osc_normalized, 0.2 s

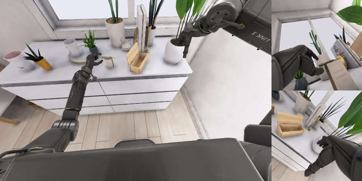R 511 -250 235, 0 0 -100, 100 0 0, 81, tips 13 -10 103, 18 89 104, 3 90 105, -11 90 102, -24 88 86. L 682 196 89, 75 -58 -31, -37 1 -93, 17, tips 13 -19 105, 13 -60 106, 5 -36 63, -9 -34 56, -18 -33 50. Camera 125 -6 483, 56 -4 -83, -7 -100 0

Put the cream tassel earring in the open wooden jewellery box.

[0.000, 0.000, 0.000, 0.000, 0.000, 0.000, -1.00, 0.000, 0.000, 0.000, 0.000, 0.000, 0.000, 0.000, 0.000, 0.000, 0.000, 0.000, 0.000, 0.000, 0.000, 0.000, 0.025, -0.021, -0.012, 0.000, 0.000, 0.000, 0.76, 0.000, -0.015, 0.000, 0.000, 0.026, 0.000, 0.000, 0.000, 0.000, 0.000, 0.000, 0.000, 0.000, 0.000, 0.000]
